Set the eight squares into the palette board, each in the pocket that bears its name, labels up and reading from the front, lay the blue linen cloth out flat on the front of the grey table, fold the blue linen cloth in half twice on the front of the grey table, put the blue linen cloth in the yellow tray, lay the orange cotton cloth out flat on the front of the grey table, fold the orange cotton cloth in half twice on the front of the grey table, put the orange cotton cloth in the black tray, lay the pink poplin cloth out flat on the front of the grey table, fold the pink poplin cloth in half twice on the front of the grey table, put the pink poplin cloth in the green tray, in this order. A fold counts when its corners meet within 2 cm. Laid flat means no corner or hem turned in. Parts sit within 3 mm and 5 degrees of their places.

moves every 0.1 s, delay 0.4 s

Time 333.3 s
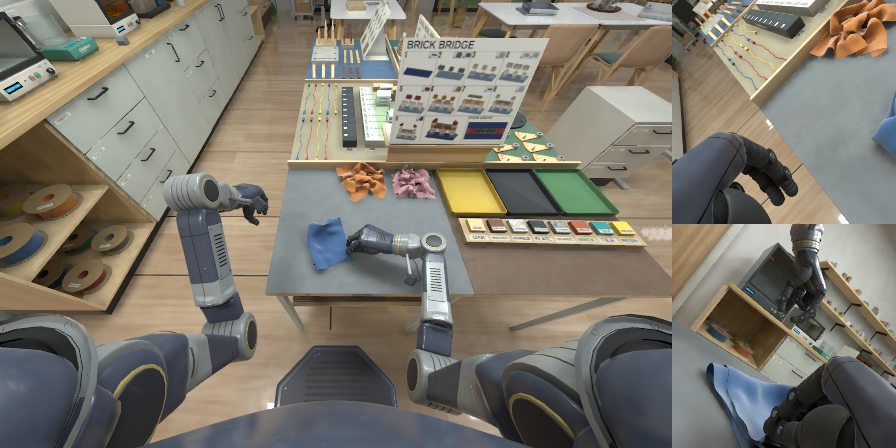C555 R511654333438577518426436521000t515549624i524550626m504548625r490541558l479540553e548632248 L446625343499600500480500402022t515472624i523435625m506434625r490460566l479460559e445628266 E500554

R501493499r500501499l500501499
R501493499
R501495499
Rt499494501i500499500m500503501r500500502l500499502
R500499499r500499505l501498505
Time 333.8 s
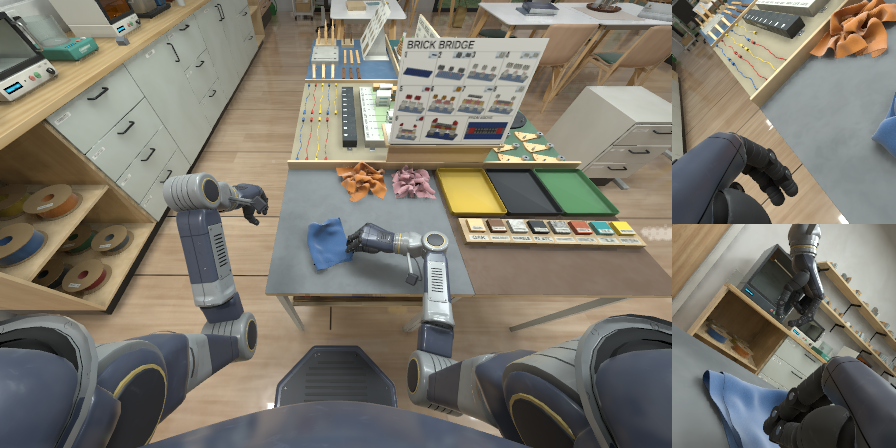C555 R511651332438577517426436521000t516549624i524551626m506548625r490542556l479542551e548632247 L446625343499600500480500402022t515472624i523435625m506434625r490460566l479460559e445628266 E500554

R500499499r500498507l501498506
Rt499498500i499498499m500501500r500499506l501499505
Rt499500500i499498499r500499504l500499503
Rt499503499i499497499m500500499
Rt499506498i498495498m500498499r500500499l500500499
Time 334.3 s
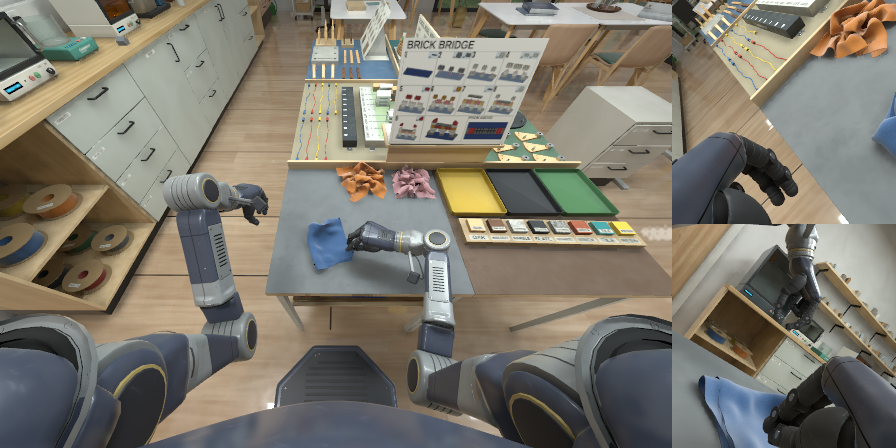C555 R512650332438577518426436521000t517546624i525552626m506548625r490542558l478541553e548632247 L446625343499600500480500402022t515472624i523435625m506434625r490460566l479460559e445628266 E500554

Rt499505498i498495498m500499499r500500498l500501498
Rt499503498r500501498
Rt500504498r500501498
Rt500507497i498494498m500498499r500501498l500500499
Rt500510496i498493497m500497498r500500497l500500498
Rt500509496r500500497
Rt500508497m500497499r500501498l500501498
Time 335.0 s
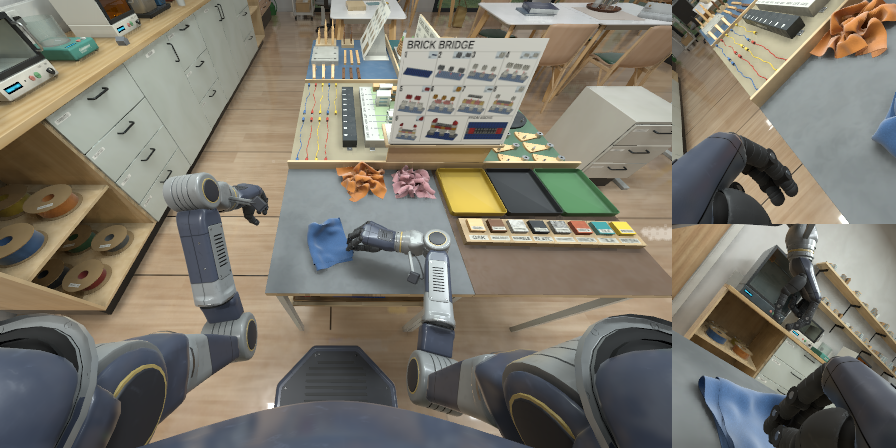C555 R512649332438577518426436521000t516547623i524551626m506548624r490541563l479540556e548632247 L446625343499600500480500402022t515472624i523435625m506434625r490460566l479460559e445628266 E500554

Rt500509496m500497498r500501498
Rl500501498
Rm500497498
Rt500510496i497493497
Rm499496498
Rr499500499
Ri498492497
Rt501511495r500501499
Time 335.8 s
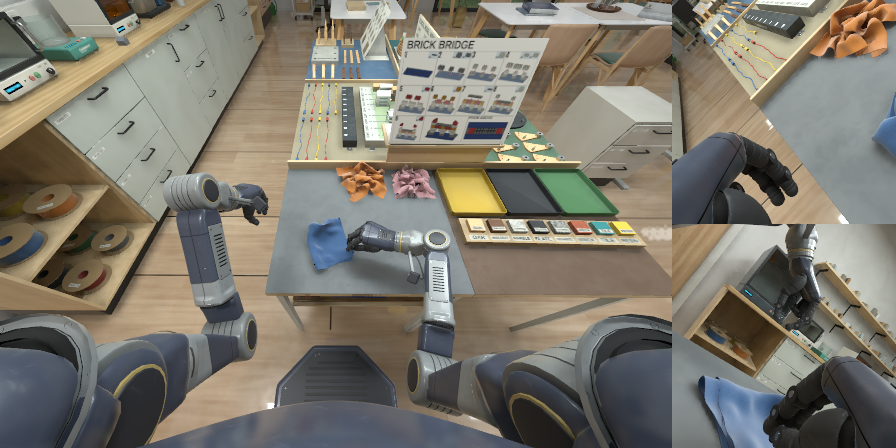C555 R512649332438577518426436521000t517548623i524551625m506548623r490542558l478541552e548632247 L446625343499600500480500402022t515472624i523435625m506434625r490460566l479460559e445628266 E500554

Ri498492497
Rt501510496
hold
hold
Rt501509496
hold
hold
Rt501510496
hold
hold
Rt501509496
hold
hold
Rt501510496
hold
hold
hold
Rt501509496
hold
hold
Rt501510496
hold
hold
hold
Rt501509496
hold
hold
Rt501510496
hold
hold
hold
Rt501509496
hold
hold
Rt501510496
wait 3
Rt501509496
hold
hold
Rt501510496
hold
hold
Rt501509496
hold
hold
Rt501510496
hold
hold
Lt500501500i500499500m500499500
Rt500506497i498495498m500499499r500499501l500500501 L505501501499499500500t500509500i500490500m500490500
R500499500500501499500t500494500i501506500m501508501r500498503l500500502 L511502502497497500500t500516500i500484500m500484500
R500499501499502497500t499482502i501513501m501516502r500498507l500499504 L518505504495495500500
R499498501498503496500t499479502i500510499m501514501r500499505l501498506 L524507506494494500500
R499498501498503496500i499510500m500513502 L527507507493493500500
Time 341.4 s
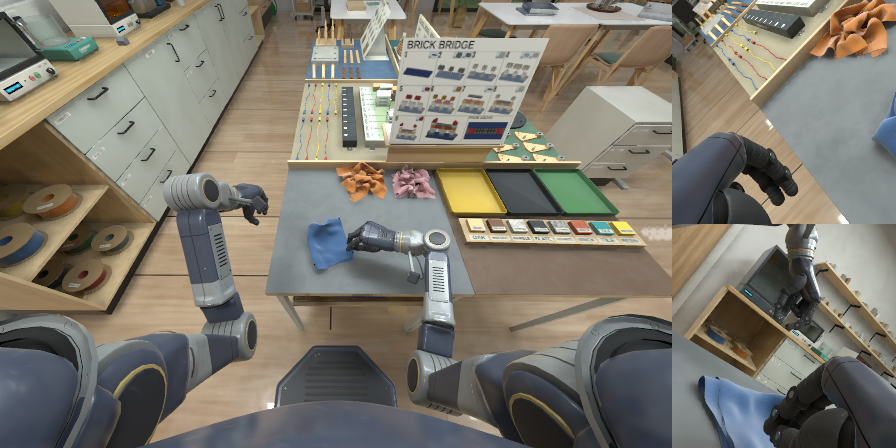C555 R512649332438577518426436521000t516548623i524551625m505547623r490543557l478541552e548632247 L446625343500600500480500402024t515473624i523434625m506433625r490460566l479460559e445628266 E500554

R499498501499503495500m500507501r500500502l501499503 L529507507492493500500
R499499502499503495500t500497500r500500502 L530506507492493500500
R499498502498503496500r500500502 L530504506493492500500
R499498502498503496500 L529505507493492500500
R499498502498503495500 L529507508492493500500
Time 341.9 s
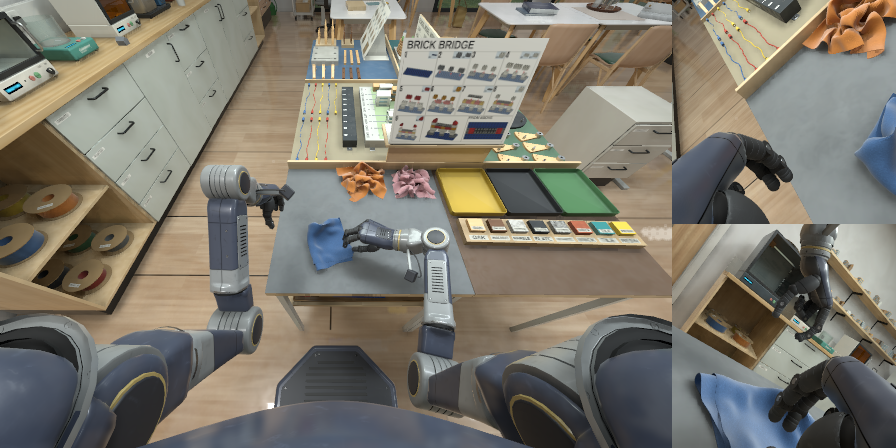C555 R512649333444581518423441526022t515528624i524565625m506565625r490541563l479539558e548632247 L458628346500599488490488401054t515488624i523419625m506418625r490460566l479460559e448627270 E500554

R499499501498503495500r500500501 L529508507492493500500
R499498501499504495500 L529508506493493500500
R499499501499504495500 L529508506493492500500
R499499500498503495500 L529509505492492500500
R499499500498503496500 L526513504493494499500
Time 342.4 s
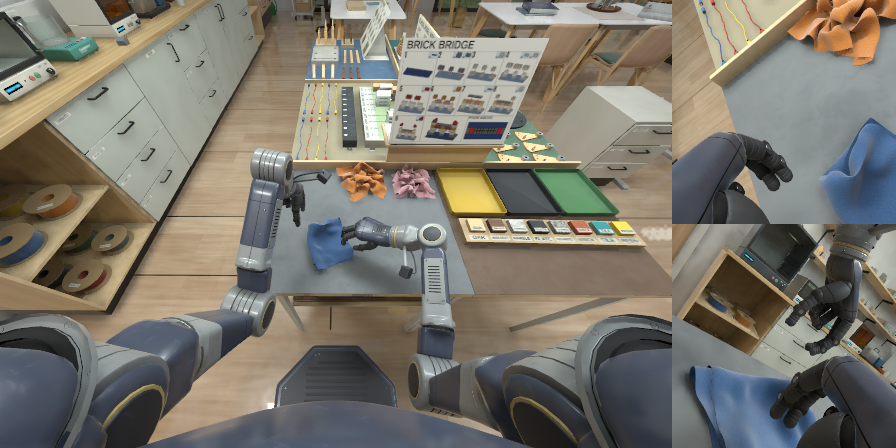C555 R511649335452586518420449532026t515526624i524567626m506567626r490541565l479539559e548632246 L474632350503596473504473404055t515488624i523419625m506418625r490460566l479460559e454622278 E500554

R499499501499503496500 L521518502496495499500
R498500500498503495500 L515524500498497500500
R497500500498503495500 L509527498
R497503501 L505526497
R498506501 L503523498
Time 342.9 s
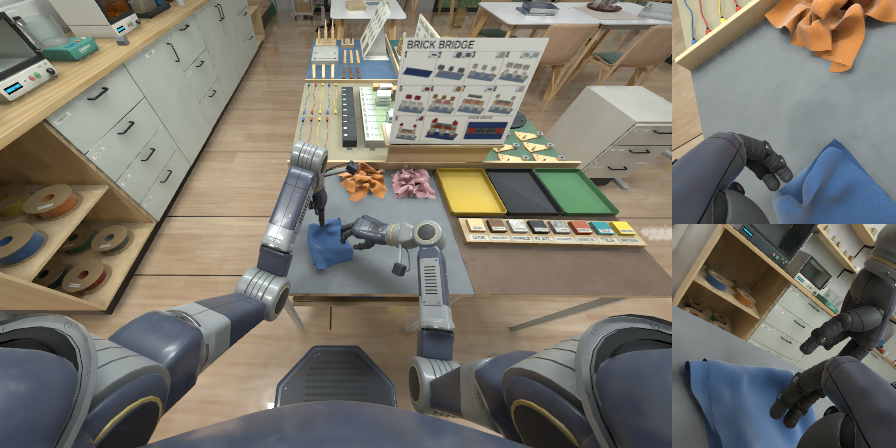C555 R511649335461590518418457539026t515526624i524567626m506567626r490540566l479539559e548632245 L489638352507592461517460410055t515488624i523419625m506418625r490460566l479460559e462616285 E500554

R499506500 L502518499
R499504500 L501511499
L501505498
hold
Li501499500
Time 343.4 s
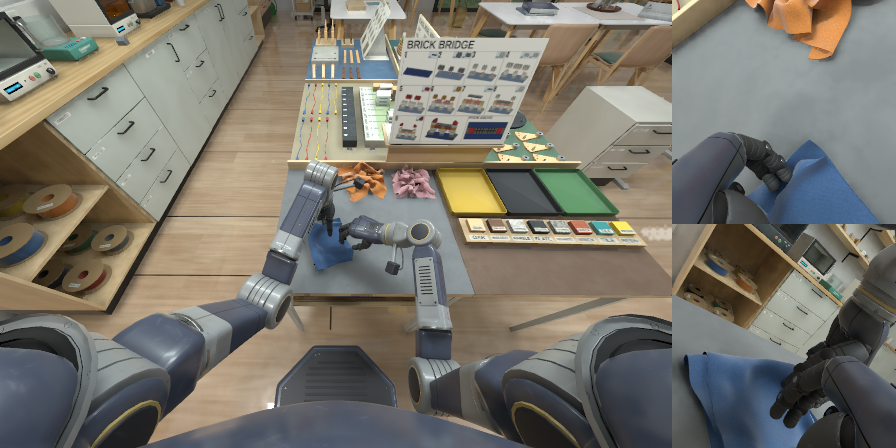C555 R510651336467593517418463542026t515526624i524567626m506567626r490540566l479539559e548632246 L494652352507591460518459411055t515488624i523418625m506418625r490460566l479460559e463618282 E500554

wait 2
R499501499 Li500499501
R499503499
R499505498 Li500498501
R499505498
R499506499 L499501499
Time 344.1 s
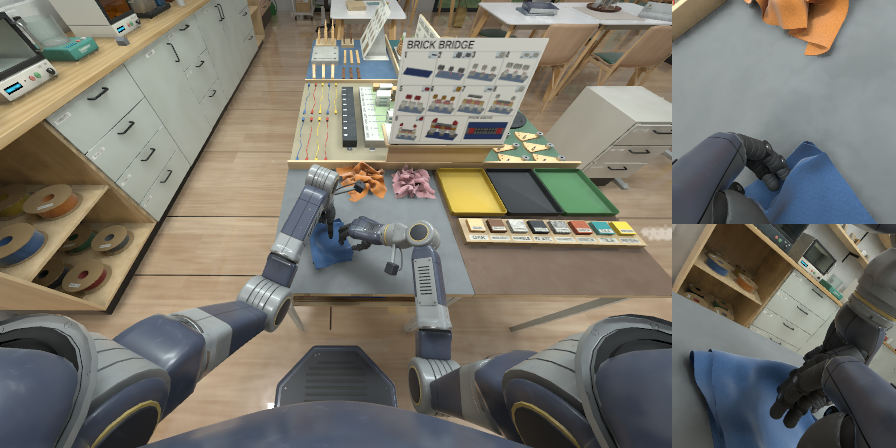C555 R510651336467593517418462542026t515526624i524567626m506567626r490540566l479539559e548632245 L494654352508591460518459410054t515488624i524419625m506418625r490460566l479460559e462619281 E500554

R500506499 Li501498500
R500505499
R500503500 Li501497499
hold
Li500497500
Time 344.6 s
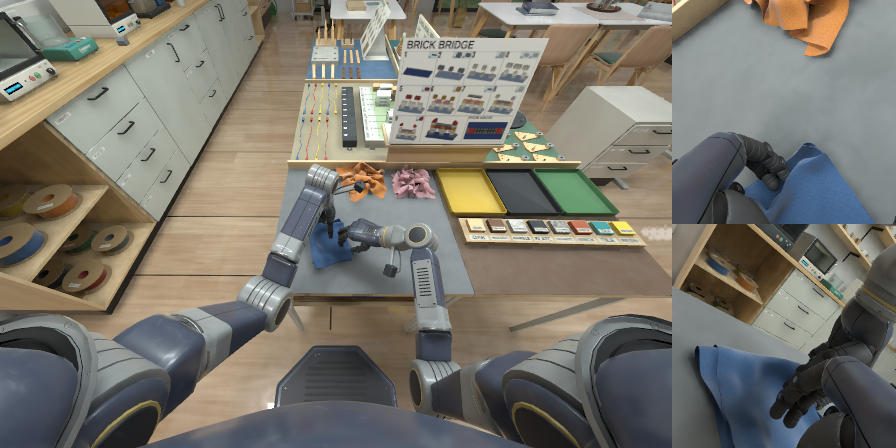C555 R510654336467593517418462542026t515526624i524567626m506567626r490540566l479539559e548632245 L494654352508591460518460410054t515488624i524419626m506418625r490460566l479460559e462619281 E500554

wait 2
R500501498 Li500497500
R501501496
R501501495t499498501
R501501495t500497501 Li500496500
R501501495t500496501
R501501494t501495501
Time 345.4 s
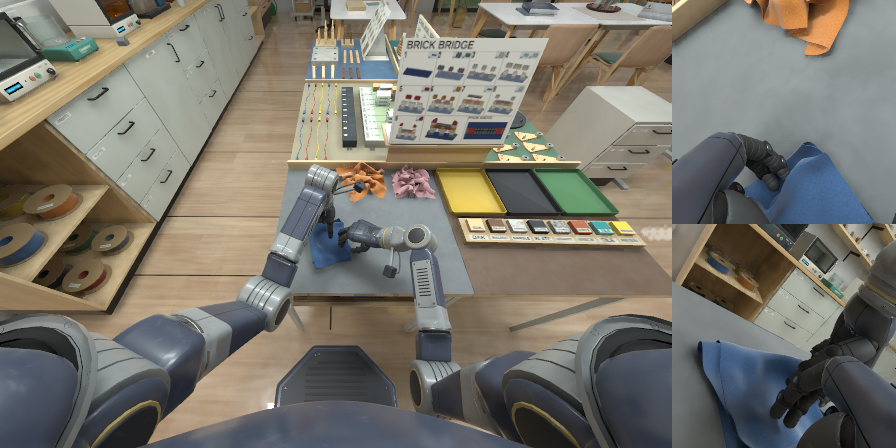C555 R510655336467593517418463542025t515528624i524567626m506567626r490540566l479539559e548632244 L494654352508591460518459410055t515488624i524419625m506418625r490460566l479460559e462619281 E500554

R501501494t501494501
R502501494
R502501495t501494501
R501502496t501494501
Rt501493501 Li500496501
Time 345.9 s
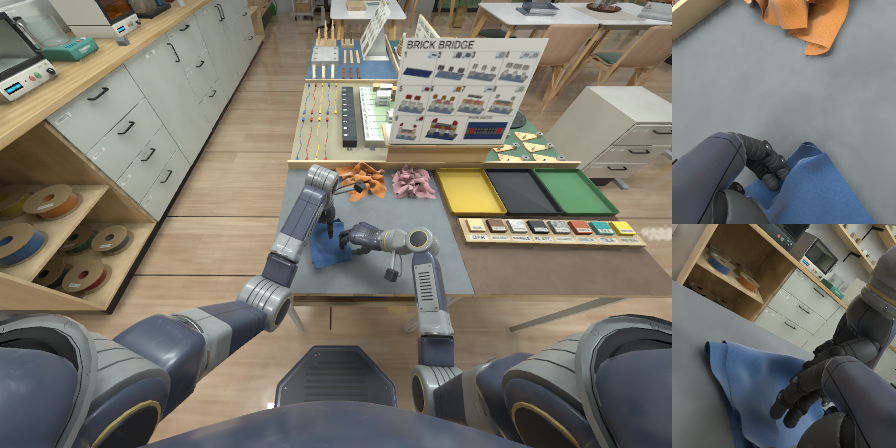C555 R511655334467593517418462542023t514529624i524567626m506567626r490540566l479539559e549633242 L494654352508591460518459410055t515488624i524419625m506418625r490460566l479460559e462619281 E500554

hold
hold
R500497499t502492501
R500492499
R503490501 Li500495500
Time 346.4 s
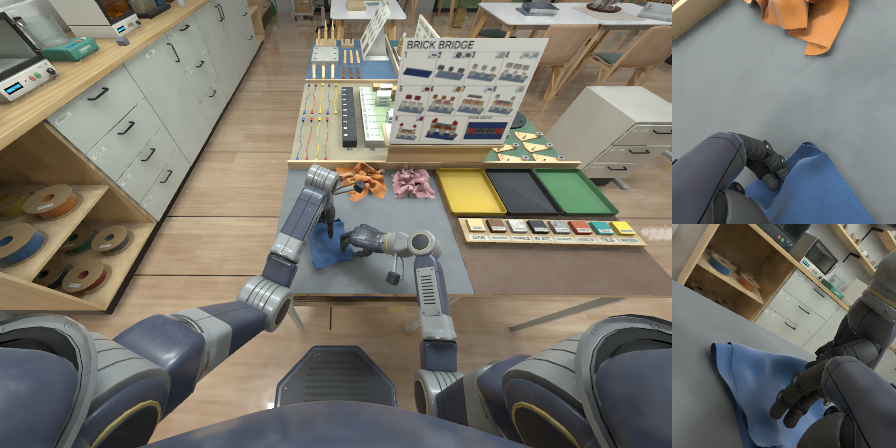C555 R511655332467593518418462542024t514528624i524567626m506567626r490540566l479539559e550633240 L494654352508591460518459410055t515488624i524419626m506418625r490460566l479460559e462619281 E500554

R506490503t499503500
R508491504t499505500
R508493504 Li500495499
R507495503
R505496502
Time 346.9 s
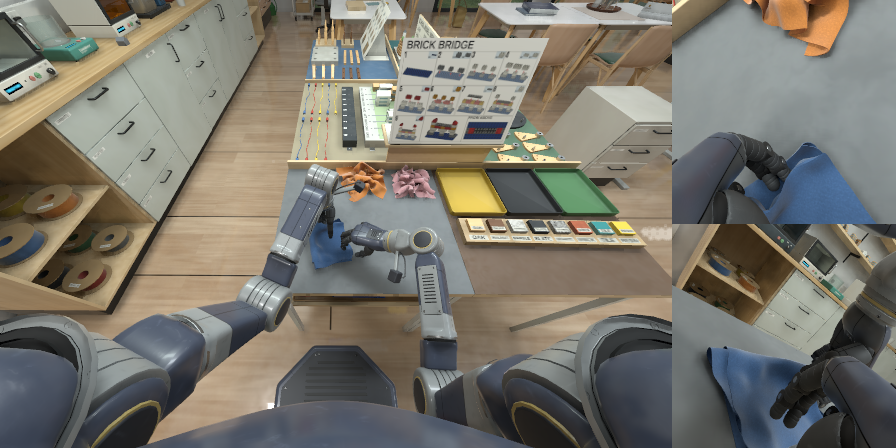C555 R512652332467593517418463542032t516521625i524567626m506567626r490540566l479539559e550633241 L494654352508591460518460410055t515488624i523419626m506418625r490460566l479460559e462619281 E500554

R503497501
hold
hold
Li501496501
hold
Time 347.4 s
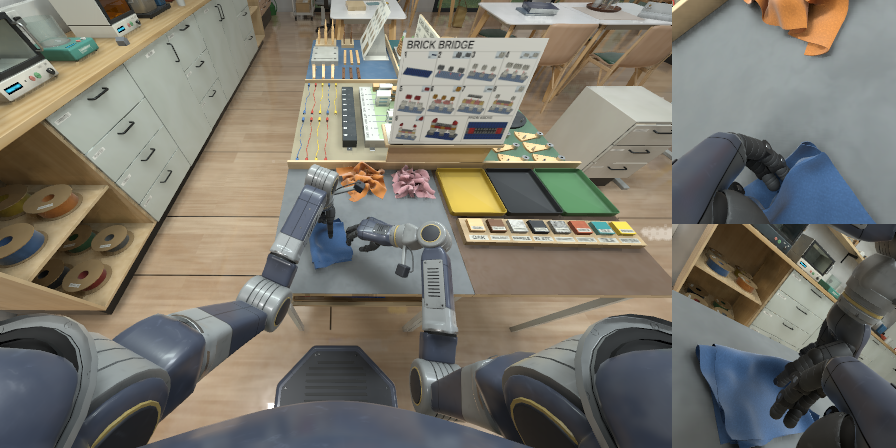C555 R516649334467593517418462542027t515525625i524567626m506567626r490540566l479539559e548632244 L494654352508591460518459410055t515488624i523418625m506418625r490460566l479460559e462619281 E500554

hold
R499500499499500497500t500507500i500494500m500494500
R499501499498499495500
R499501499496499492500t500507499i500494499m500494499
R499502499495499489500t500506498
R499503499494498488500t500511497i499495499m500496498r500500498l500500498
R498503500494498487500t500502499i500499500m500499500r500500499l500500501
R498503500494498487500t500506498i500497499m500497499r500500498l500500499e490497517
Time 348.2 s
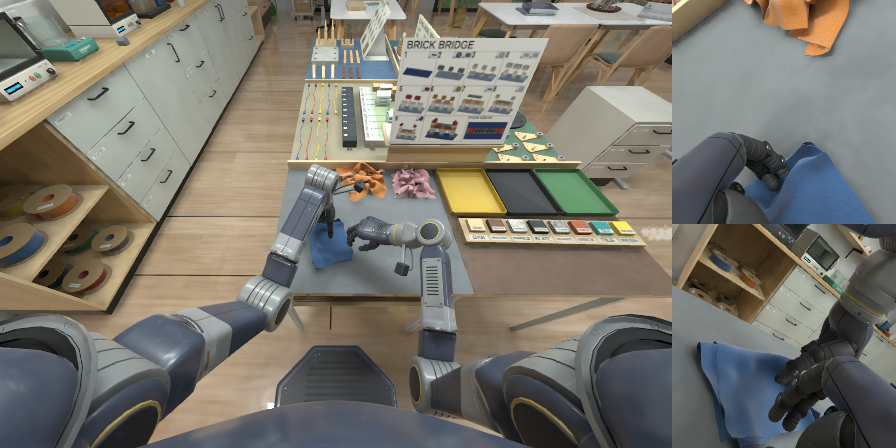C555 R516650334470594516416466542017t515530625i524562626m506563626r490540566l479539559e548632246 L494654352508591460518460410055t515488624i524418626m506418625r490460566l479460559e462619281 E500554

R498503500494498487500t500495502i501502501m500501501r500500501l500500501 Li500496500
R499505499495499490500m500501501
R500507499497500494500 L500501499
R500509499499500497500
R500510499
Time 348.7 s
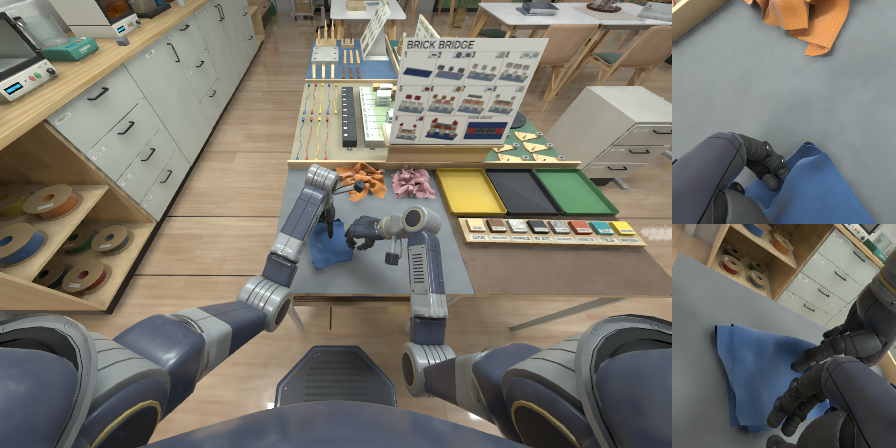C555 R516652334492600504410491542004t515539623i523557625m506558624r490540565l479539559e545631253 L494654352508591460518460410055t515488624i524418626m506418625r490460566l479460559e462619281 E500554

R500509499
R499505500
hold
Ri500501500
hold
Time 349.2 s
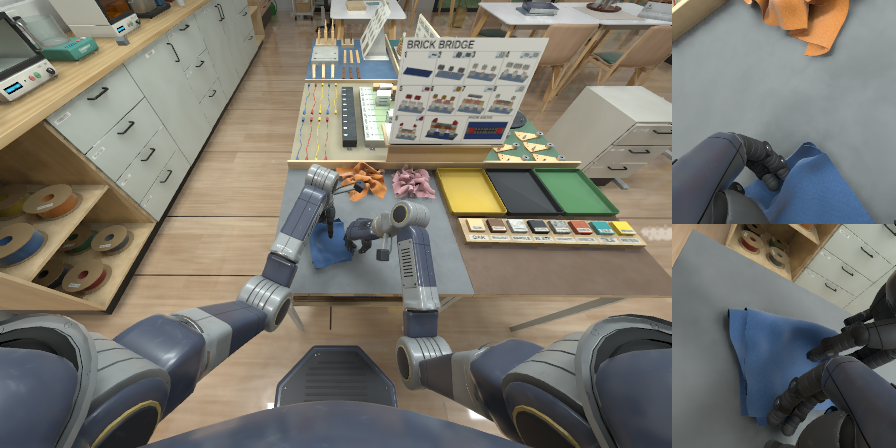C555 R517656333503600499409503542010t515535625i524559626m506559625r490540566l479539560e544631255 L494654352508591460518460410055t515488624i523418626m506418625r490460566l479460559e462619281 E500554

hold
R501502498i500502501 Li501496499
R502502496
R502502495i500502501 Li501497500
R502502494i500502500
R502502494i500502500
R502501494
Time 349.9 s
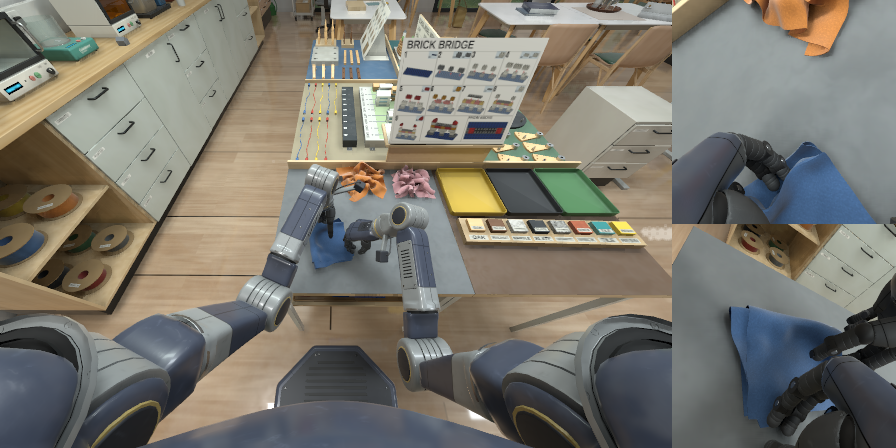C555 R516657334502600499409502541009t515535625i524558625m506559625r490540566l479539560e544631255 L494654352508591460518460410055t515488624i524418625m506418625r490460566l479460559e463619281 E500554

R501501494
R501501495
hold
hold
Li500497501
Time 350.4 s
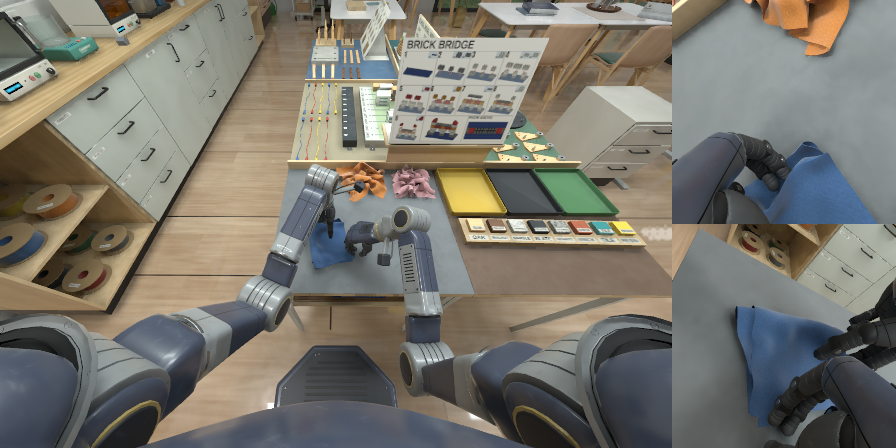C555 R517657332502600499409502542010t515535625i523560625m506559625r490540566l479539560e545631253 L494654352508591460518459410055t515488624i524418625m506418625r490460566l479460559e463619281 E500554

hold
Ri501500501
Li500497500
L500500499
R501499499 L500494501
R501495498 L500485503
R501490499 L500474503i500500499
R501487499i500499499 L498467502i500502500
R503489499501501502500 L491465501501501500500i500502500
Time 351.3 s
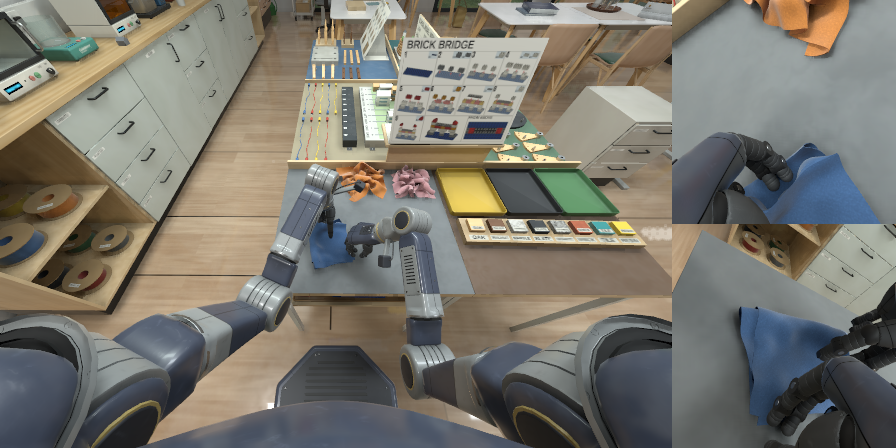C555 R517657331502600499409502542010t515535625i524559626m506559625r490540566l479539560e545631252 L494653352508591460518460410055t515488624i524418626m506418625r490460566l479460559e463619281 E500554

R504493499502502504500 L482469498503503500500
R504495498503502505500 L474478493505505500500i500501500
R504495498503503505500 L468487488507507500500
R505495499503503505500 L464490485509509500500
R506495499503503506500 L463491485509509500500
